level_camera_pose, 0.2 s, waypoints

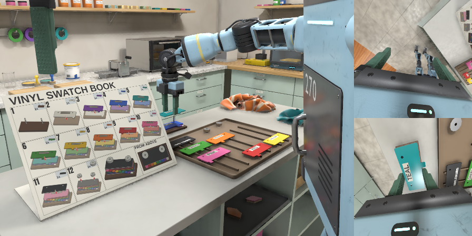R -28 347 1189, 0 100 0, 71 0 -71, 47. L -166 49 307, 0 100 0, 19 0 98, 110. Base. Camera 434, 0 30 95, 100 0 0
R493587547500600500571500429047 L459512327500600500519500598110 B500500500

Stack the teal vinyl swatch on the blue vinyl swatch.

R491589548500600500571500429037
